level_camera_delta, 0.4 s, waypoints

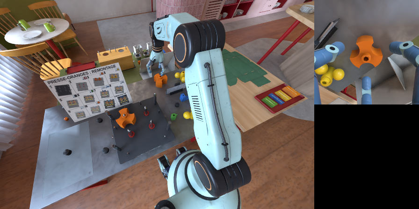R 2 498 599, 0 100 -1, -64 1 77, 80, tips 0 -48 147, 42 24 146, -41 24 147. Base. Camera 1489, 0 85 53, 100 0 0

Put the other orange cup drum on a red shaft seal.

R527586563501491500499t500499500i500500500m500500500 B500500500
